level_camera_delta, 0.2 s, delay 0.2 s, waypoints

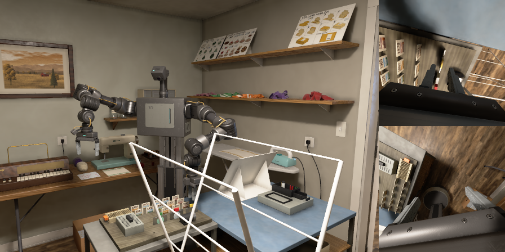R -576 360 1495, 0 100 0, -96 0 28, 110. L 14 587 1411, 0 100 0, 55 0 -83, 31. Base. Camera 1502, 0 14 99, 100 0 0

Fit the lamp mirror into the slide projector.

R500500500 L499539499500501500500 B500500501
